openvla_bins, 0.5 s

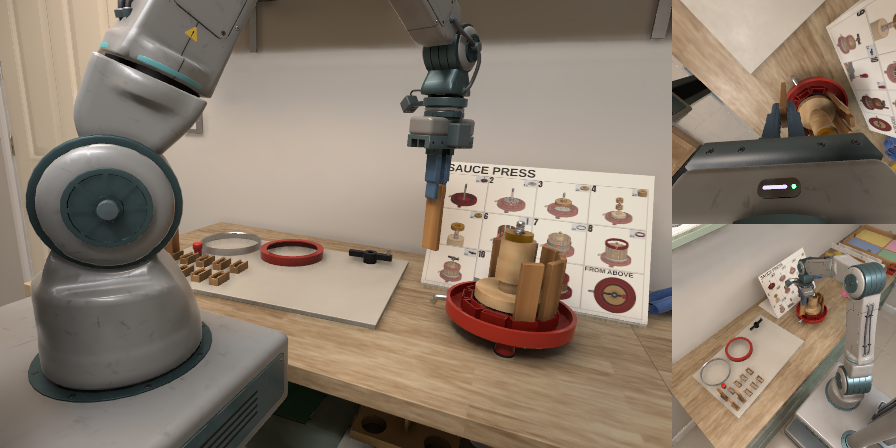R 170 -56 680, -4 97 24, 81 -11 58, 9. Base. Camera 344, 4 -97 -24

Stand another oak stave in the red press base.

188 172 81 130 90 118 0 128 128 128
